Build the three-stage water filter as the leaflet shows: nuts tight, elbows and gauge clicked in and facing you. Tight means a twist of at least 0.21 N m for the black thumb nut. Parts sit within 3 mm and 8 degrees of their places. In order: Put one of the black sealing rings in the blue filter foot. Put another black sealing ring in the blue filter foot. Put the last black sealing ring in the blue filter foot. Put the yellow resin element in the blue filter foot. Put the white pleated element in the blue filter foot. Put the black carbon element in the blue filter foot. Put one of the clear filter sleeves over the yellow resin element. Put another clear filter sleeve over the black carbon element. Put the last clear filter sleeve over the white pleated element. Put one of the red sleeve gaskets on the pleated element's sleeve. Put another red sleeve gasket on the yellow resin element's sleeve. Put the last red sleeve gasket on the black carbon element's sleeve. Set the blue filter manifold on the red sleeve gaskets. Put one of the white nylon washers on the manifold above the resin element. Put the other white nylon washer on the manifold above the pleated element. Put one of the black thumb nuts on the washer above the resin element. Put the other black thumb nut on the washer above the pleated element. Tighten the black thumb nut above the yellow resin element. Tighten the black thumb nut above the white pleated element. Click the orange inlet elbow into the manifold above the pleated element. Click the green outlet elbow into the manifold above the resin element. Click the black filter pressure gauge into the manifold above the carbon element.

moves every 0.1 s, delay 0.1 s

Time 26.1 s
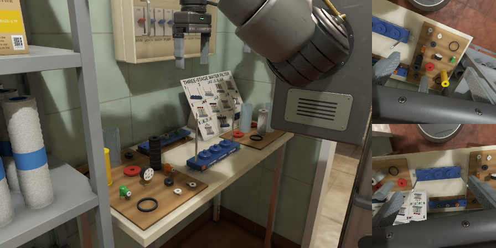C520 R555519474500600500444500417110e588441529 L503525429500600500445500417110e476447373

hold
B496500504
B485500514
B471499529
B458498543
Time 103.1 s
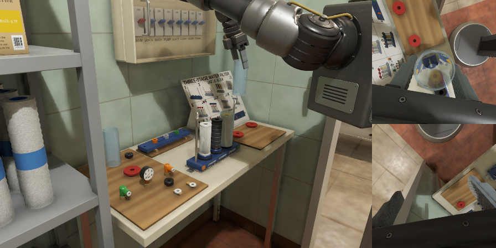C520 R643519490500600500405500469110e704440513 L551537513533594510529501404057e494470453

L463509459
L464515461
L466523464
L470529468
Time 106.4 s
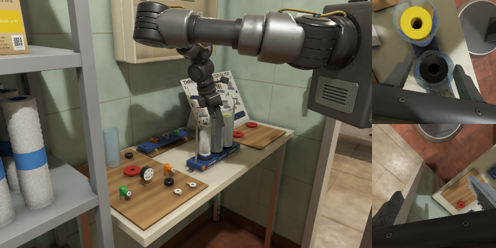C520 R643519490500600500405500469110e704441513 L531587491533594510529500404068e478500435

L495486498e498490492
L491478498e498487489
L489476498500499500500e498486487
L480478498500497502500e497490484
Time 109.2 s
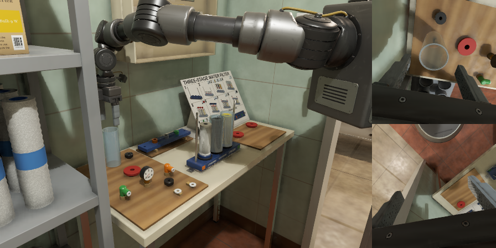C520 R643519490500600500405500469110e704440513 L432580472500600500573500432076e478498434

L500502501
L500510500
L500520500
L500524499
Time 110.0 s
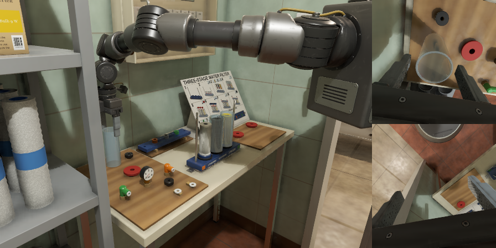C520 R643519490500600500405500469110e704440513 L432592472500600500573500432076e478505435

hold
hold
L500500500500500500473
hold
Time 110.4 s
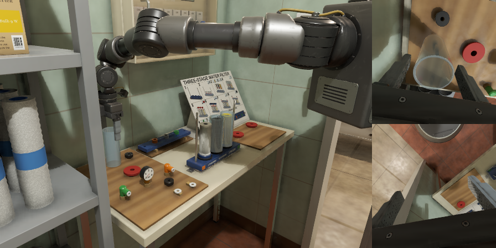C520 R643519490500600500405500469110e704440513 L432594472500600500573500432076e478505435

hold
hold
L500499500
hold
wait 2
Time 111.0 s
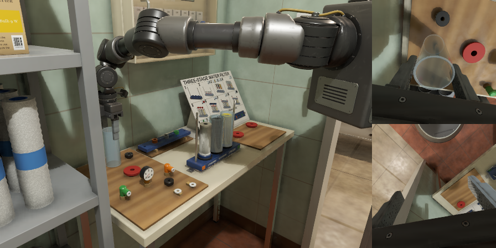C520 R643519490500600500405500469110e704440513 L432594472500600500573500432057e478505435

hold
hold
L501499500
hold
hold
L500499500
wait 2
L502490499
L505480498
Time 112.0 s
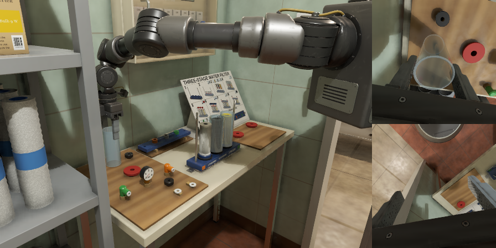C520 R643519490500600500405500469110e704440513 L432594472500600500573500432057e478505434

L517475493
L532477487
L544480483
L550482483e496494451
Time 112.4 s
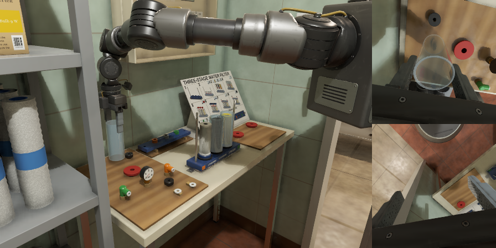C520 R643519491500600500405500469110e704440513 L441585469499600500573500432057e475499418

L552483487e498498461
L553482492e500497473
L554480498e501491483
L553479504e503482497
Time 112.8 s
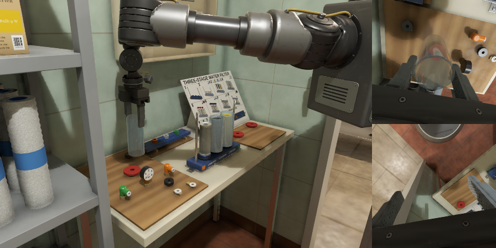C520 R643519490500600500405500469110e704440514 L461578464499600500573501432057e474497406

L550476513e503478509
L547474520e504476520
L543473526e505475527
L541473530e509469533
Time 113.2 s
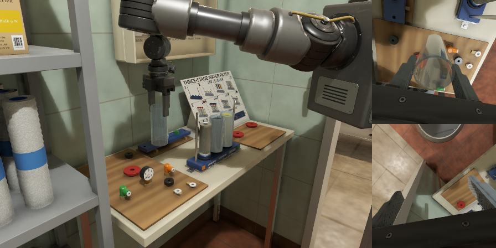C520 R643519490500600500405500469110e704440513 L481568469499600500573501432057e476488412

L539473531e512465534
L540471531e515466536
L543471525e515470530
L546475516e517469523
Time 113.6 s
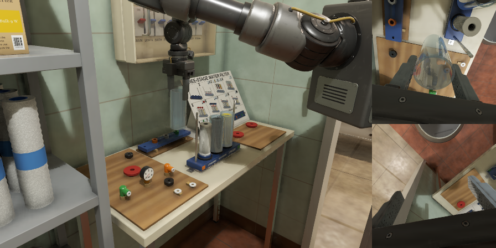C520 R643519490500600500405500469110e704440513 L497557481500600500573500432057e482475426

L547482499e514474511
L545491486e508483502
L532502482
L518509487
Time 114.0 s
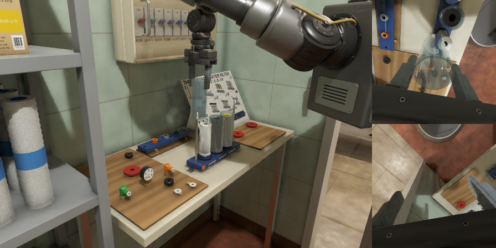C520 R644519491500600500405500469110e704440513 L515551480499600500573501432057e486467429

L507509494
hold
L500500500
hold
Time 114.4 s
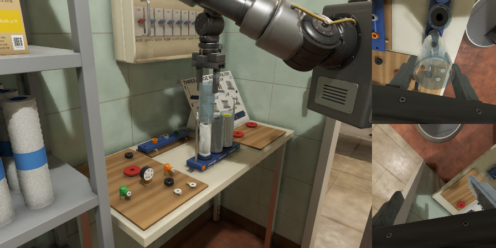C520 R643519491500600500405500469110e704441513 L518554478500600500573500432057e485468429

hold
hold
hold
L499501500
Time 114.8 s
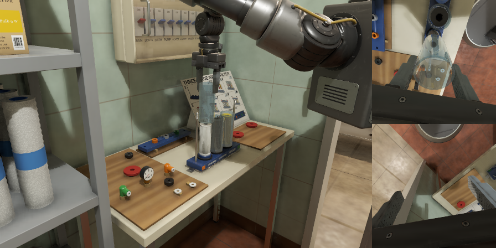C520 R643519490500600500405500469110e704441513 L518553478500600500573500432057e485468429

hold
hold
hold
L500502500
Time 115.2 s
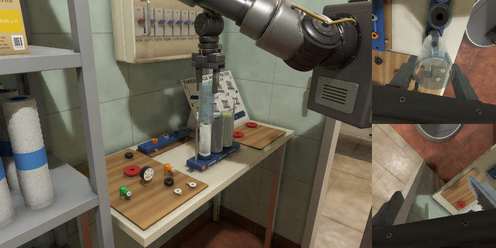C520 R643519490500600500405500469110e704441513 L518554478500600500573500432057e485469429

L500505500
L501509499
L501514499
L500522500
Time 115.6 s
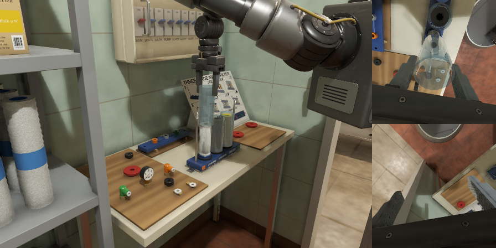C520 R643519490500600500405500469110e704441513 L518557478500600500573500432057e485471430

L500531500
L500538500e496519512
L500542500
L500542500e494530513
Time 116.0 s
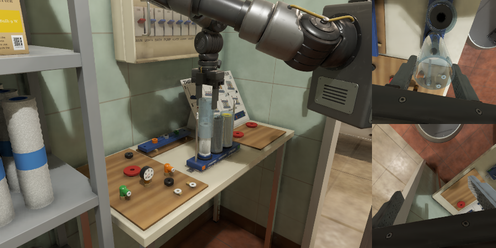C520 R643519490500600500405500469110e704441513 L518572478500600500573500432057e483478435

L500539500e493532510
L500529500
L500520499
L501513500
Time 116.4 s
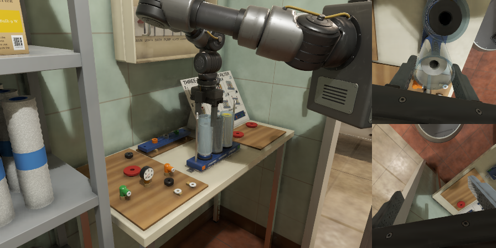C520 R643519490500600500405500469110e704441513 L518585478500600500573500432057e481488438

L501510500
L501506500e498508500
hold
hold
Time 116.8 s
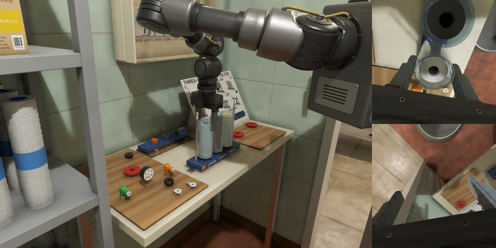C520 R643519490500600500405500469110e704441513 L518588478500600500573500432057e481491439

hold
hold
hold
L500500500500500500515
L500500500500500500511
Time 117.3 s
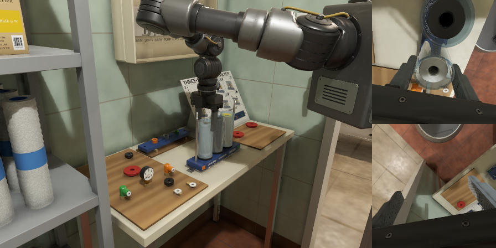C520 R643519490500600500405500469110e704441513 L518588478500600500573500432057e481491439

hold
hold
L500498500
L500490500
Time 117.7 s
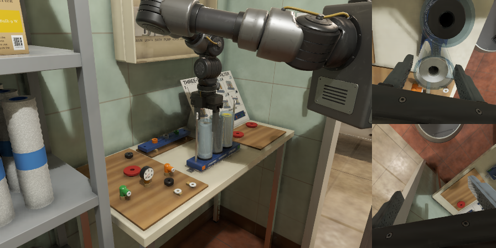C520 R643519490500600500405500469110e704441513 L518588478500600500573500432068e481491439

L500481500
L499476499
L497477496
L488485488
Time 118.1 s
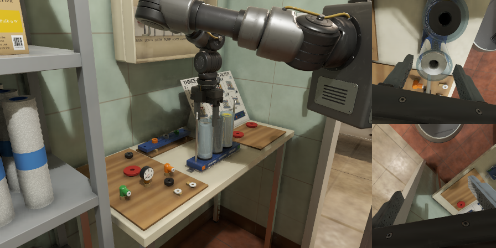C520 R643519490500600500405500469110e704441513 L518581477500600500573500432068e480487435

L477496480500500500508
L467508475
L460517475e490517458
L456523481
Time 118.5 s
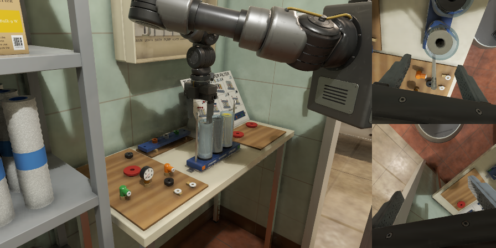C520 R643519490500600500405500469110e704441513 L508580470501600500573500432076e476492419

L454525488
L455527494
L454528496
L454528497e498520492
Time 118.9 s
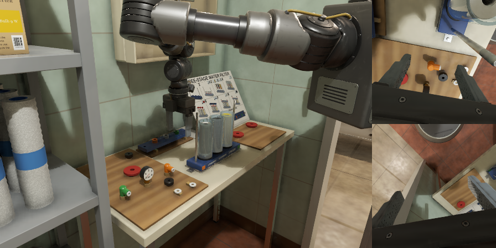C520 R643519490500600500405500469110e704441513 L489591465501600500573499432076e474499411

L454527496e498520493
L453525491e499516493
L454523488e499515493
L455521483
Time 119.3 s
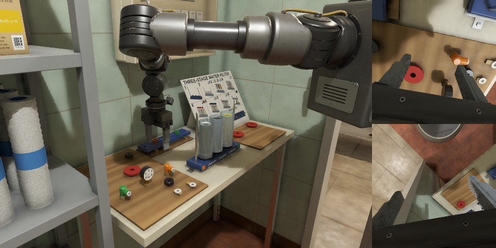C520 R643519490500600500405500469110e704441513 L470601462501600500573499432076e474506408

L458517481
L467512483
L477508488
L489504494500500501500
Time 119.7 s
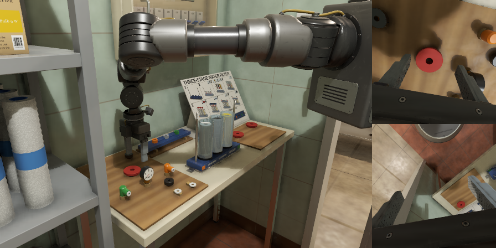C520 R643519490500600500405500469110e704440513 L455608455501600500573499432076e474509406

hold
hold
hold
hold
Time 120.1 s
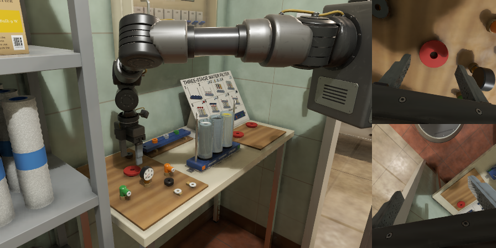C520 R643519490500600500405500469110e704440513 L453608455500600500573500432076e474509406

L500513500
L500526501
L500529500
L500523500
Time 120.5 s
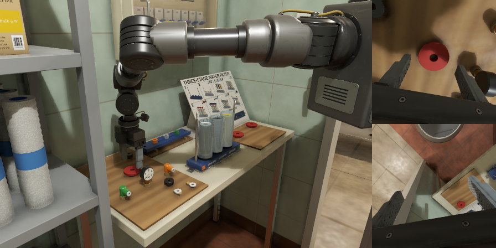C520 R643519490500600500405500469110e704440513 L453615455500600500573500432076e474512409

L501513500
L501504500
hold
L500499500500500500476
